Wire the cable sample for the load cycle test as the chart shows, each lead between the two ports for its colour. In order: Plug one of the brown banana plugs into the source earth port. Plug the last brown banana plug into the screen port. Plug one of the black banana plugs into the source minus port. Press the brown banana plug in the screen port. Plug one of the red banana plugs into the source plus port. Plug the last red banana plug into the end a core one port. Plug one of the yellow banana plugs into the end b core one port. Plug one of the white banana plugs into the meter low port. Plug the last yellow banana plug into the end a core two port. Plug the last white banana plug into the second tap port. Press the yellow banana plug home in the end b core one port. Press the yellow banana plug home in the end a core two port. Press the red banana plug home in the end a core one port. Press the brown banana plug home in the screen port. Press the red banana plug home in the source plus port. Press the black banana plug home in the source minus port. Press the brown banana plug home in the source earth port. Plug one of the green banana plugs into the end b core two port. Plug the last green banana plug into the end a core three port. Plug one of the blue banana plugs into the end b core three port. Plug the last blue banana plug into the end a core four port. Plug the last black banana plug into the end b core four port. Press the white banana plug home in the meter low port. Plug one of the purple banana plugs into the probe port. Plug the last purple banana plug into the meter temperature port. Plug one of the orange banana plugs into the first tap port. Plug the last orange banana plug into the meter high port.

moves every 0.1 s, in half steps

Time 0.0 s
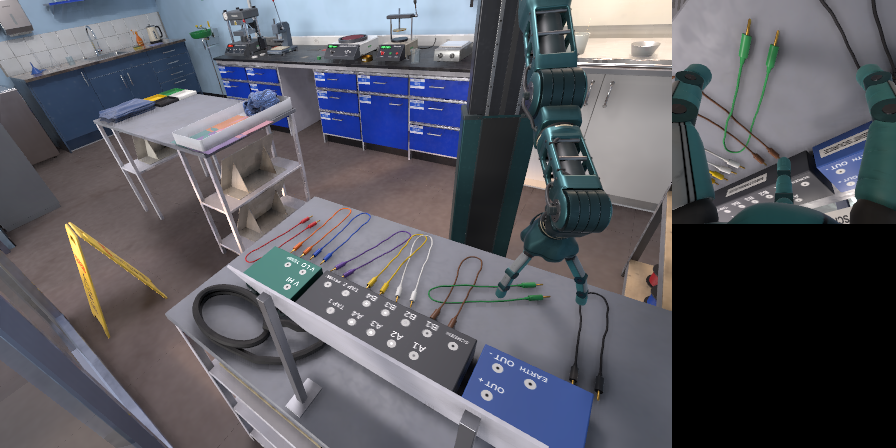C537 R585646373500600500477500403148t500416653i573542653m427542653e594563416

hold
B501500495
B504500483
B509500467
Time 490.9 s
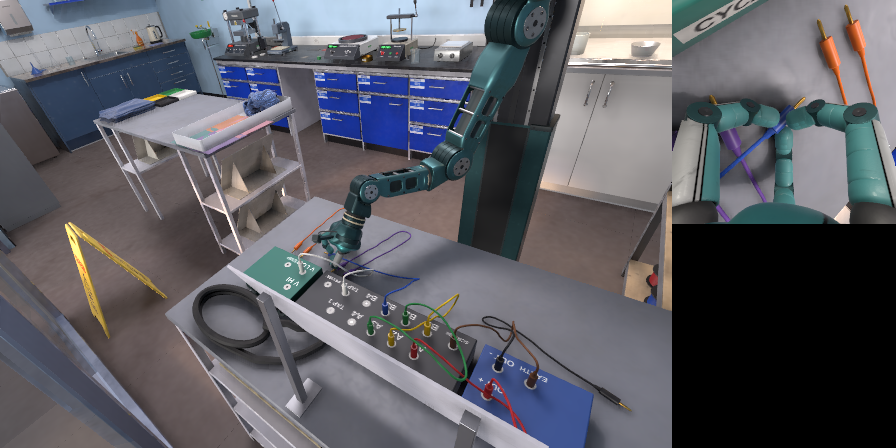C537 R473670434457586528517477596010t500486636i510506634m488507636e562616460

Rm504497497
R500498500
R500490500
R500482500t500502498i499500500
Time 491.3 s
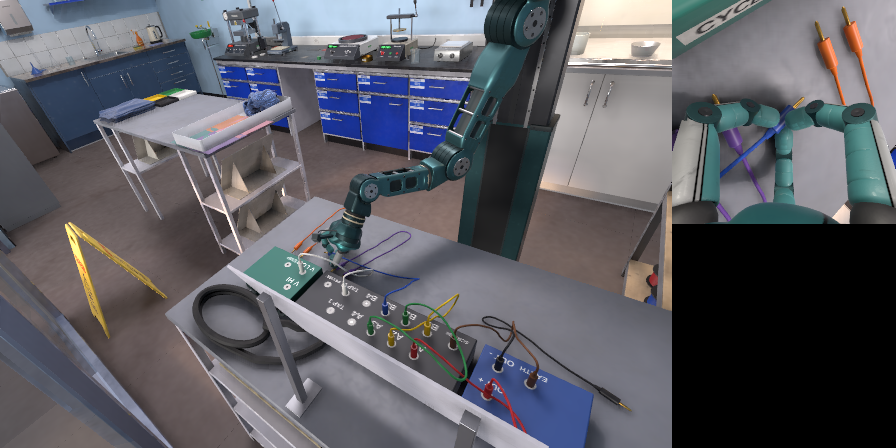C537 R473668434457586528517477596009t500486636i509505634m487507636e562617460

R500480502t500502499i501501501m503498498
R500474502m503498498
R500472500m503498498
R500480500m503498498
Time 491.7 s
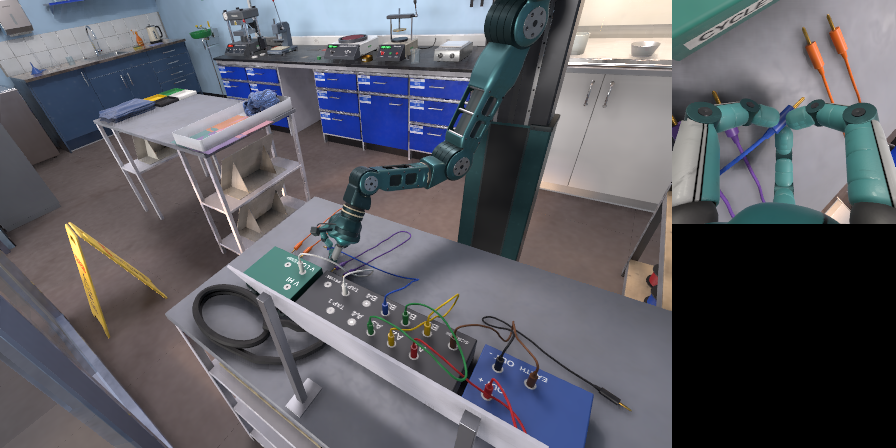C537 R473663434457586528517478596010t500486636i510506635m487507636e562616460

hold
R500500500
Rt500501499
R500496500
R506482500496500498500
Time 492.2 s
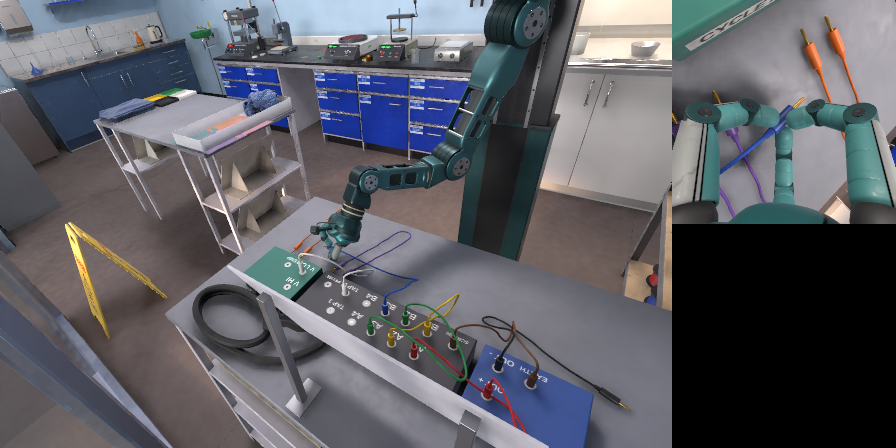C537 R473663434457586528517477596010t500485636i510506635m487507636e562616460

R514464501492502495500
R522444498487504491500
R531430492483504487500
R533424483483504487500t500502499m503498498
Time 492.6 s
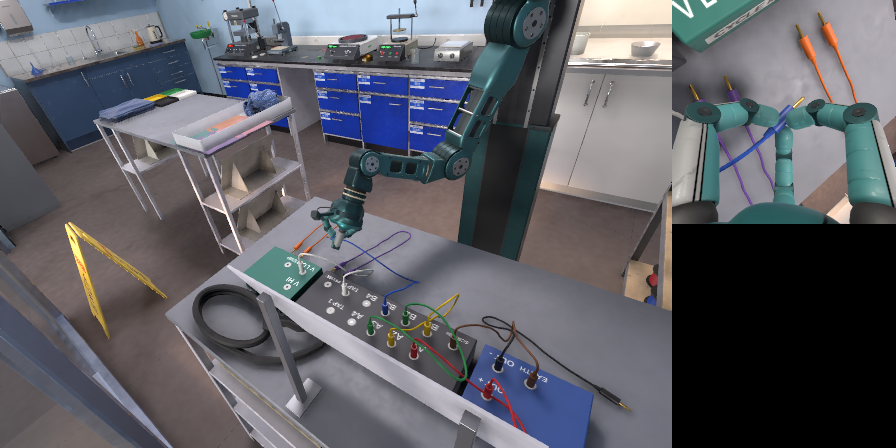C537 R478652433462590520517486597010t500485636i510506635m488507636e561617461

R534424475483506487500i499499499m504497497
R533428466481506484500t500503498i498499499m505497497
R531432458479506482500
R530440450479506480500
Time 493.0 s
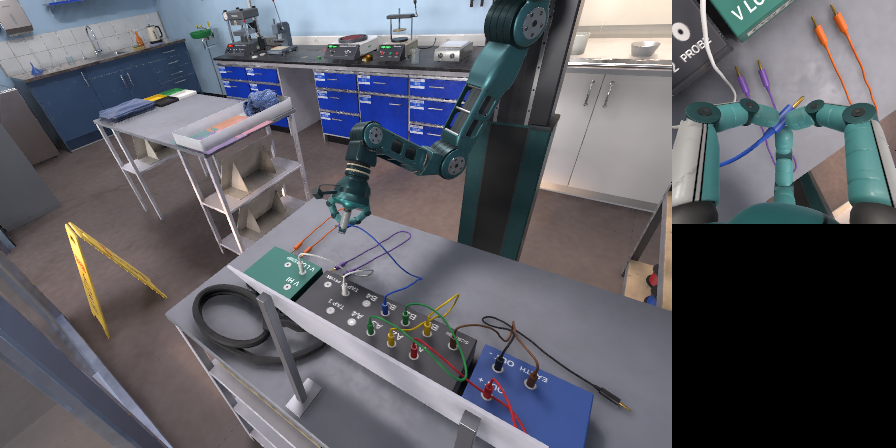C537 R485637426473596508520497598010t500485636i509505634m488507636e557614459

R527444442479506480500
R523452436479506480500t500503499i500500501m504497497
R522458429479506480500i501501501m503497497
R518468425478506478500m503497497
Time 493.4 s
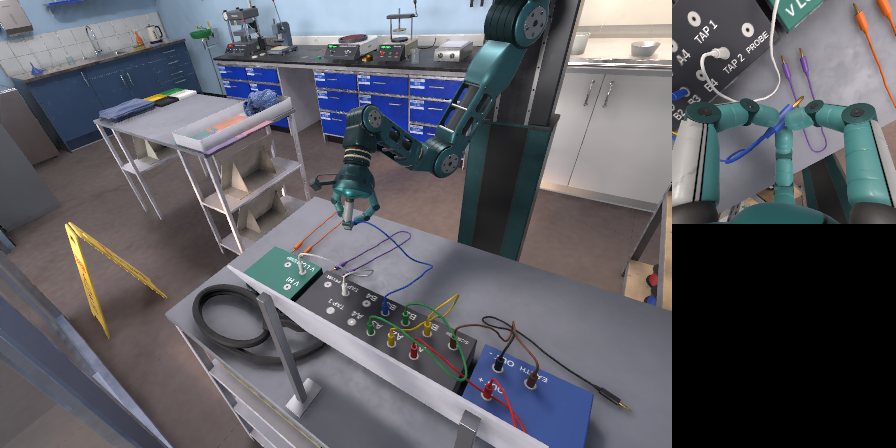C537 R491626412486599494525509596009t500486637i509505634m488507636e551610454

R512474423478508478500m504497497
R508482420478508478500m504497497
R504488418478506476500
R500498418478508476500i499499500m504497496
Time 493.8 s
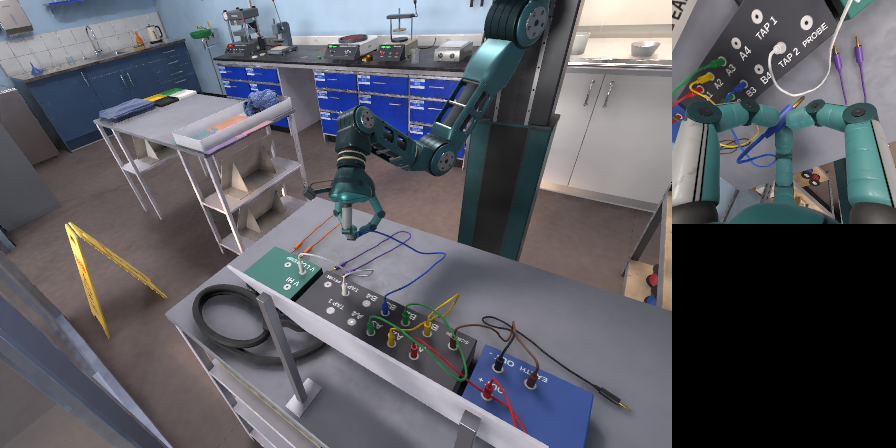C537 R493622394503598479533519592010t500486637i510506635m488507636e547604449

R496504417478508476500t500503498m505496496
R492512423478508474500m505496496
R488518429478508474500m505496496
R483524436480508474500m505496496
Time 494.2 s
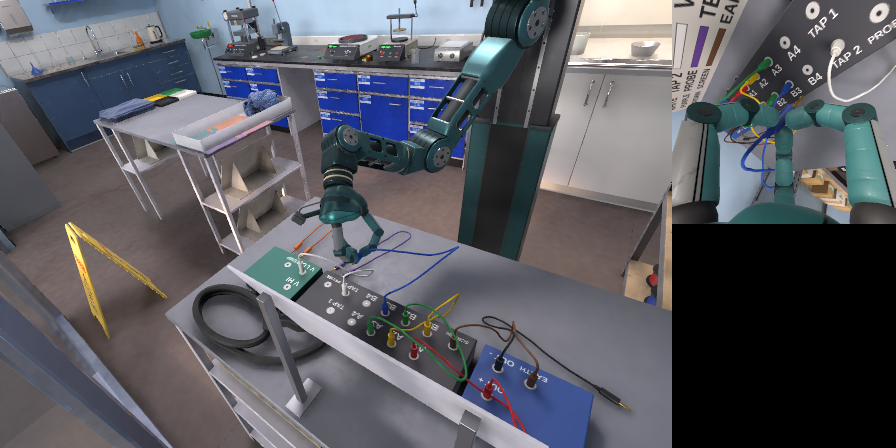C537 R492624377520591463543526587010t500486637i509505635m488507636e542599444

R480528444480508474500m505496496
R480530454480508474500
R479534462480508476500
R482532475485506483500
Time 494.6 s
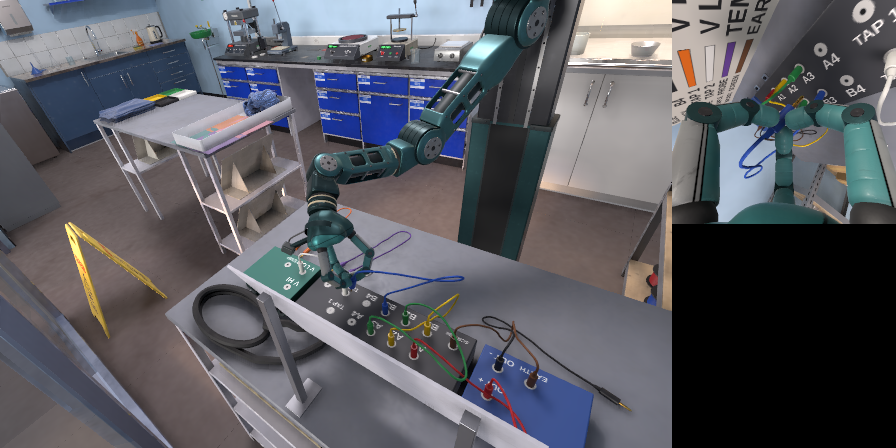C537 R488630366534579450552528580009t500486637i509505635m488507636e536590441

R485528485491506491500
R490516493496504498500
Rt500502499i501500501m504497497
Rm504497497
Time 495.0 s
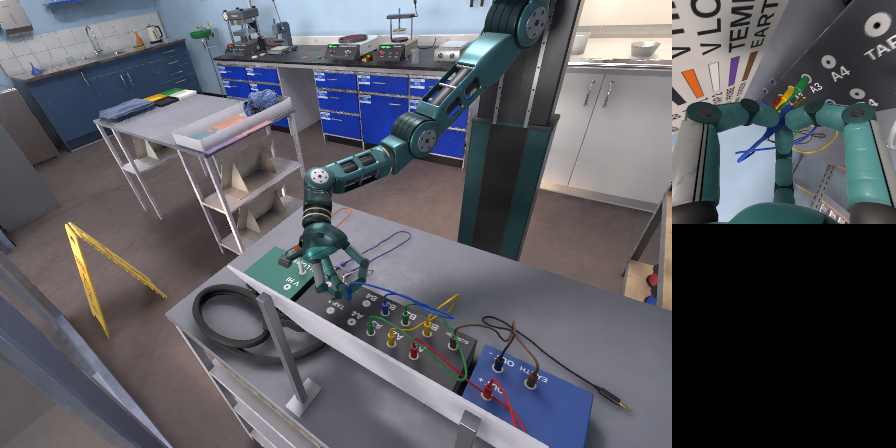C537 R487633363537575446556529578009t500486637i509505635m488507636e533586440

Rm504497497
Rm504497497
hold
hold
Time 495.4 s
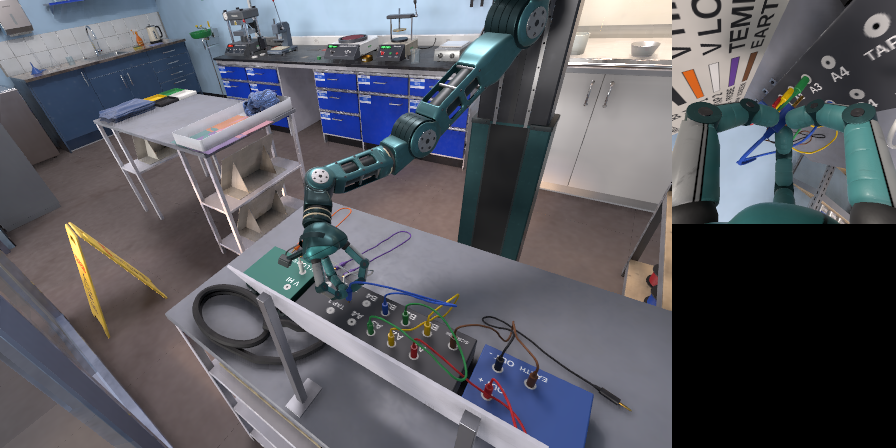C537 R486633364536576446556529578010t500486637i510506635m488507636e533586440

R500502500
R500514500e500510500
R500530500e500528500
R500544500e500540500
